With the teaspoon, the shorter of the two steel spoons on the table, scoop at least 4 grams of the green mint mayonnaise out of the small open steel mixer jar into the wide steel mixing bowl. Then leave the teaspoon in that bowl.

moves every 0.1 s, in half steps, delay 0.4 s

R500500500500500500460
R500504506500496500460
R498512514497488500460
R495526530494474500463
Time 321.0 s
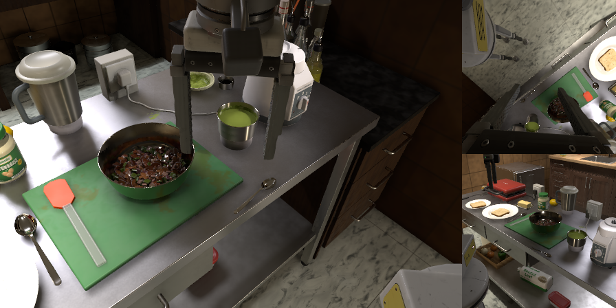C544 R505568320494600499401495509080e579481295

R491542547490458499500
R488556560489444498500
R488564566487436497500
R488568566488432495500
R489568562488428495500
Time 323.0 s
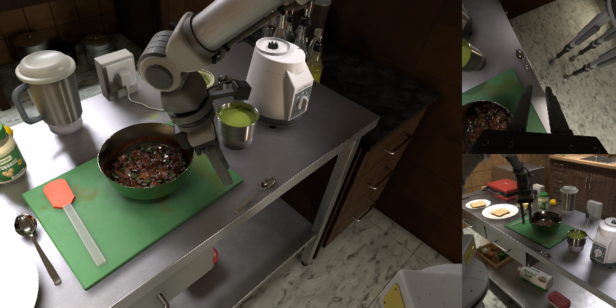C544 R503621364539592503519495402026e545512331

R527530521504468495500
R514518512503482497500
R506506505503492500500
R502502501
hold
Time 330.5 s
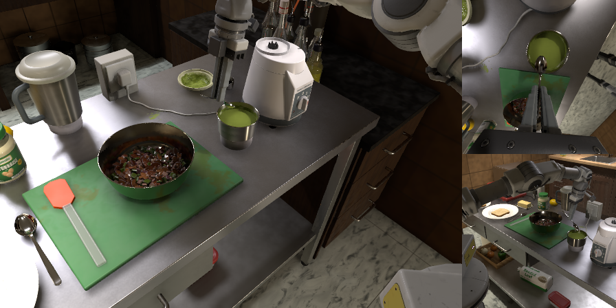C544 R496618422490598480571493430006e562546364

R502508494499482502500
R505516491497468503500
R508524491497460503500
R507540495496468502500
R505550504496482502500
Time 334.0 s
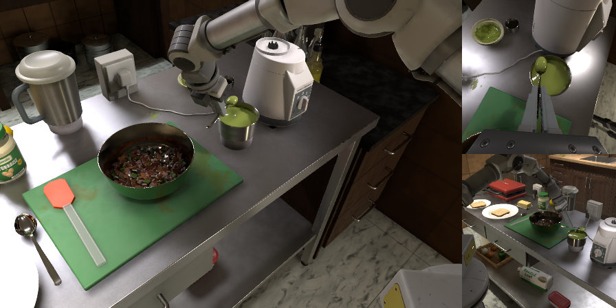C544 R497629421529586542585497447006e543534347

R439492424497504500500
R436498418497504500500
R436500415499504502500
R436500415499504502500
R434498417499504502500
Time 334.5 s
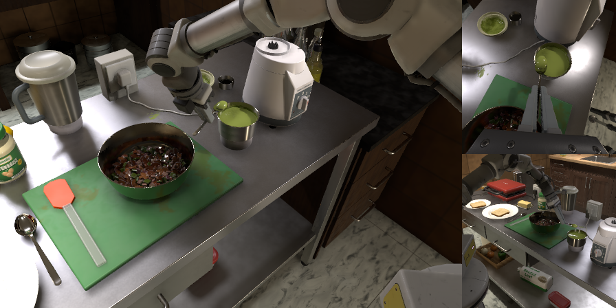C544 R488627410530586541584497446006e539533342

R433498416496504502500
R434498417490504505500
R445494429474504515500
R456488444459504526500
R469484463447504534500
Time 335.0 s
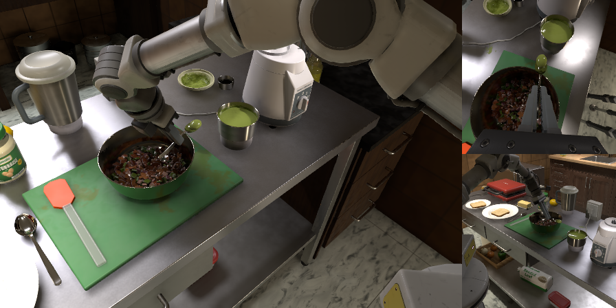C544 R472626390530587539582497443006e530535333

R478482476443502538500
R489482491441502541500
R496486499441500541500
R503490508439500540500
R507492514439500540500
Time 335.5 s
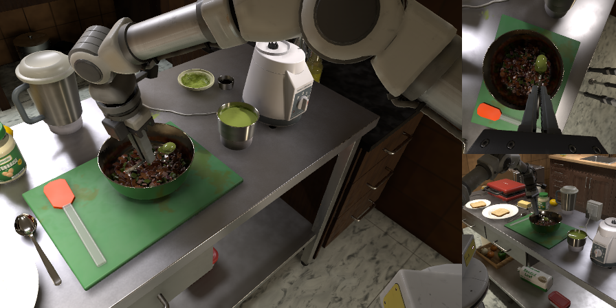C544 R461624376515598512581494442006e531536334

R513494522439500540500
R513498525442500540500
R515502526446500538500
R514504523450502534500
R513504516464502524500
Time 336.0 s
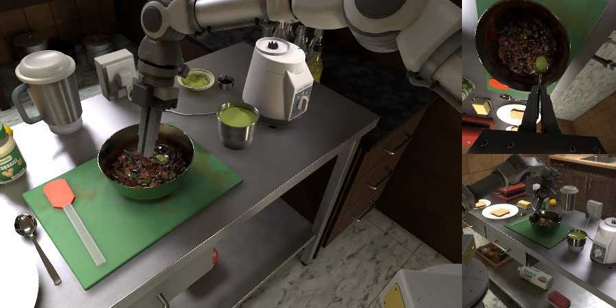C544 R462622378483591463583493444006e548542354

R508506509477500514500
R503502503491500508500
R500502500
R502500501500500500500
hold
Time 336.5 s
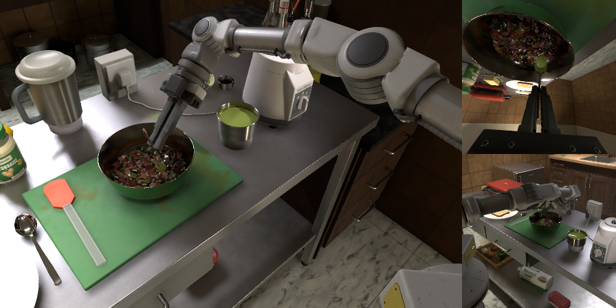C544 R466624385462563432584494446006e555566364

hold
hold
hold
hold
hold
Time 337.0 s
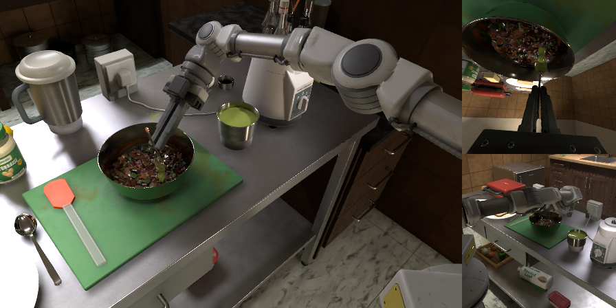C544 R466624385461560430585494447006e554570363

hold
hold
hold
hold
R497498497505500497500
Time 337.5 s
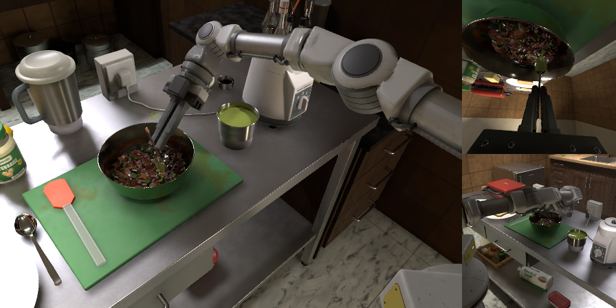C544 R466624385461560431585494447006e554570363

R495496493513500490500
R490494487530500481500
R487496481543500471500
R484498476555500463500e479386469
R484500476561500460500
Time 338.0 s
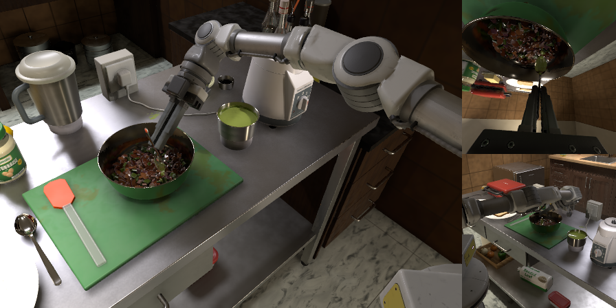C544 R466624385462562432584494447006e554570363

R486504477563500457500
R489506482563500457500
R496508489563502457500
R507508504561504460500
R531504529554510462500
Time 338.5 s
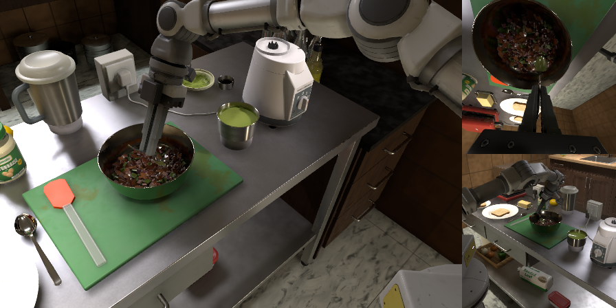C544 R462622379482591463583493444006e551547359

R554500554546514465500
R572496575533520473500
R579496583523520480500
R580496585511520491500
R580496585500520500500
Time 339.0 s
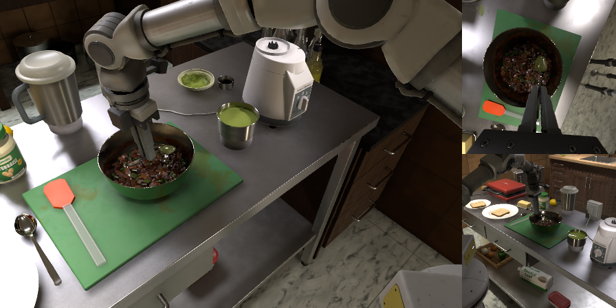C544 R464623379515598512578495438006e535535339

R580494585491522511500
R577494579482520518500
R569490570474516530500
R558484558466512542500
R546480545462510547500
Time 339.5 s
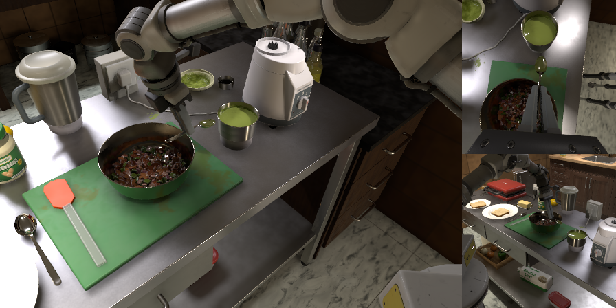C544 R482622399528594519566496425006e537534341

R534482534464506545500
R520486520473504535500
R512490513483502525500
R506496505
R503500503496500505500
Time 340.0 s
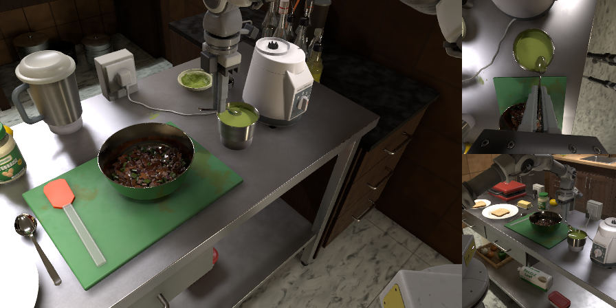C544 R499619415500600493558494419006e559531357

hold
hold
hold
hold
hold
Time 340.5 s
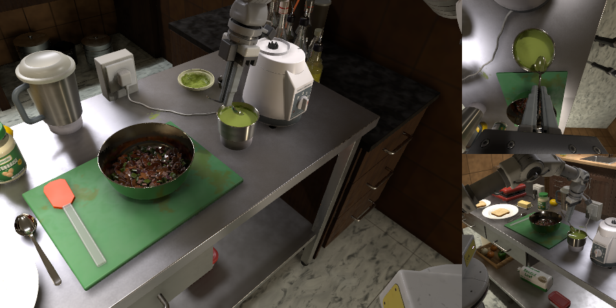C544 R502618417485597482558494419006e570534363

hold
hold
hold
hold
hold
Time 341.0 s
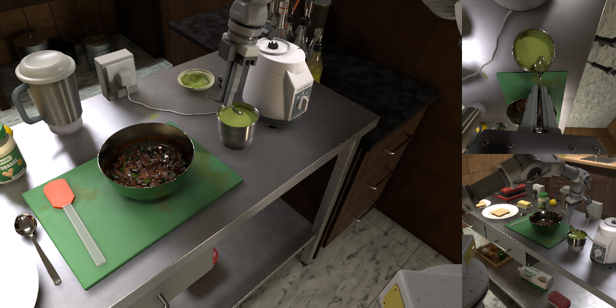C544 R502618417485597482558494419006e570534364

hold
hold
hold
hold
hold
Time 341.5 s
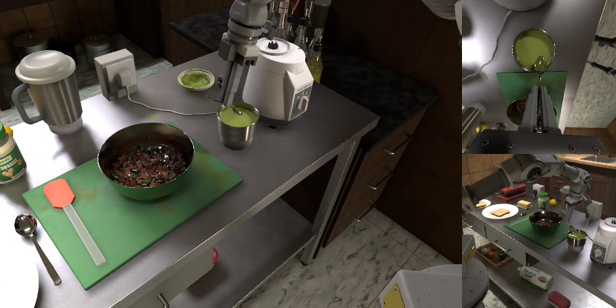C544 R502618417485597482558494419006e570534363

hold
hold
hold
hold
hold
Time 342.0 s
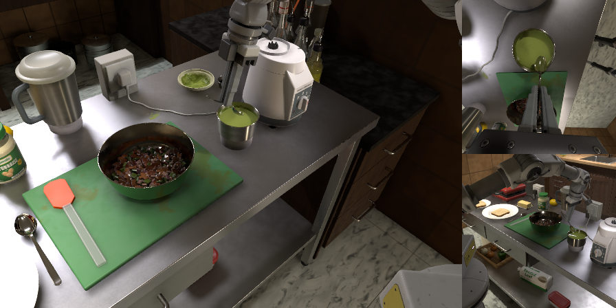C544 R502618417485597482558494419006e570534363

hold
hold
hold
hold
hold
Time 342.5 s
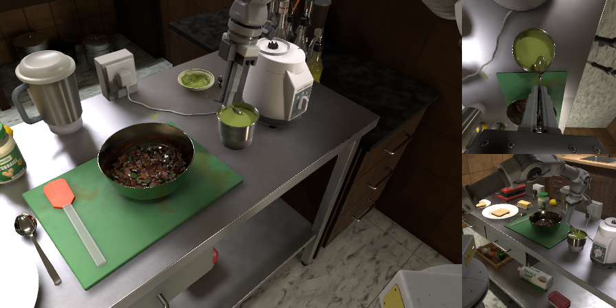C544 R502618417485597482558494419006e570534363

hold
hold
hold
hold
hold
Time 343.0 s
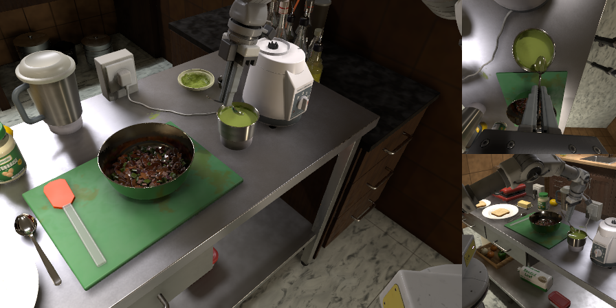C544 R502618417485597482558494419006e570534363

hold
hold
R501510498
R504522498497500503500
R508540499496500505500
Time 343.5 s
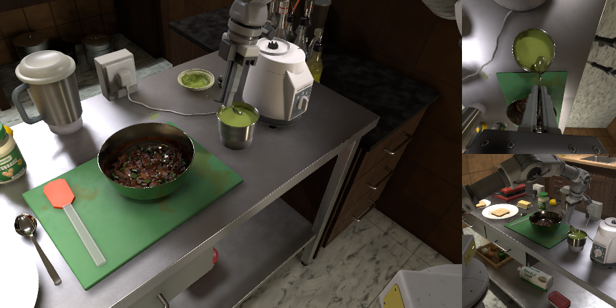C544 R502618417485597482558494419006e570534363

R510550501496500507500
R510554503499500504500
R510548506501500498500
R516540512504500493500
R518530513508500491500
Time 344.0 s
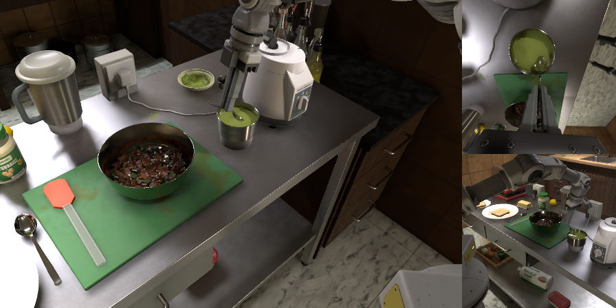C544 R503623417483597480558493419006e571536365

R516518512515500479500
R509506505526500464500
R500496500536500452500
R495490496541500446500
R495486496544500443500
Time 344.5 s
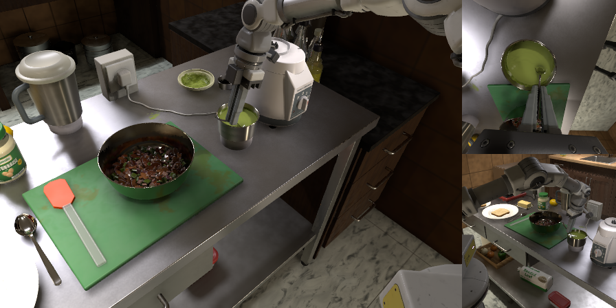C544 R506633419486598483558494419006e571541367

R493482496541500443500
R494482498535500453500
R497484500525500468500
R500490500514500483500
R500496500
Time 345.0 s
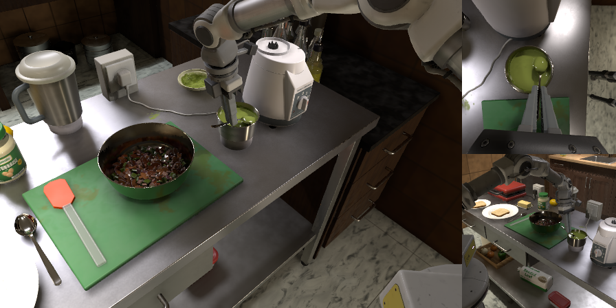C544 R505631418527596513556496417006e552536355

hold
hold
hold
hold
hold
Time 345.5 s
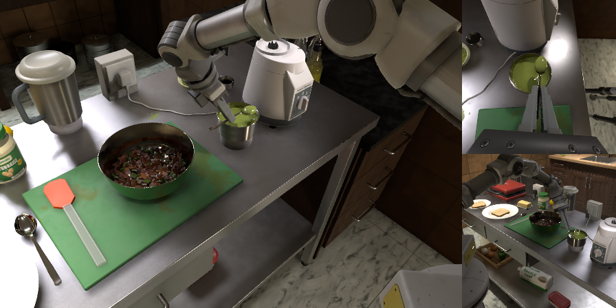C544 R503629417544586526555497416006e539540346

hold
hold
hold
hold
hold
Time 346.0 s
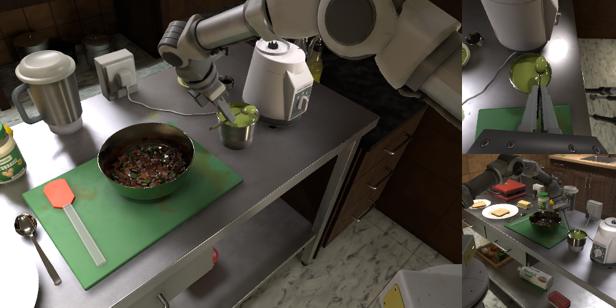C544 R503629417544586526555497416006e539540346

hold
hold
hold
hold
hold
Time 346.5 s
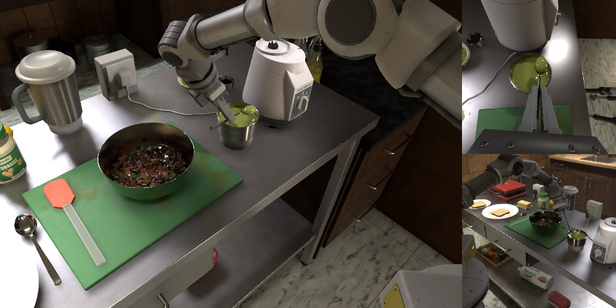C544 R503629417544586526555497416006e539540346

R492498493
R485496484498498499500
R468492467498494499500
R454488452500490500500
R439488439499486502500
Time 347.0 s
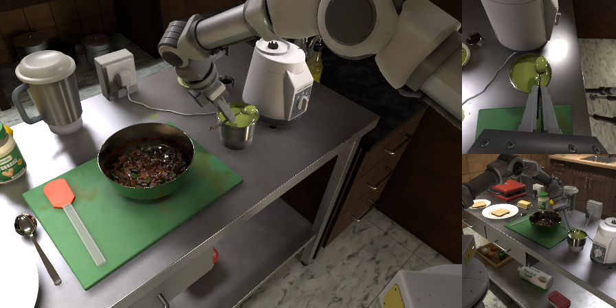C544 R503629417544586526555497416006e539540346

R430490432499484502500
R425496428499484502500
R424496426499484502500
R423498423499482502500
R423500423499482502500
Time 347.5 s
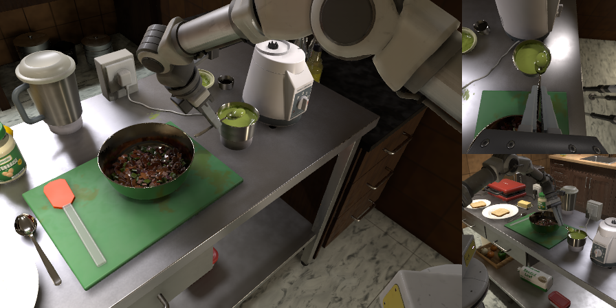C544 R493627407542586529561497421006e536538342

R423500423497482503500
R425498428492484506500
R434494435477486517500
R448490447462488528500
R465486467450492536500
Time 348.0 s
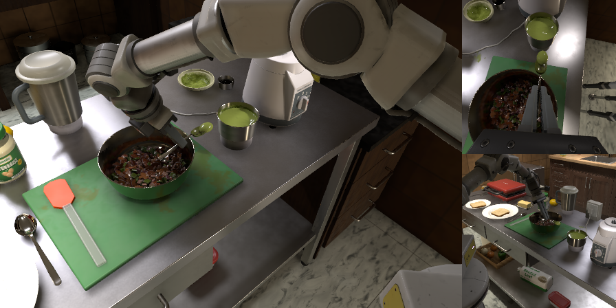C544 R474626388536587534572497430006e529538332

R476484479445494540500
R485484493442496540500
R494484500441496541500
R502488510438498542500
R507492517438500542500
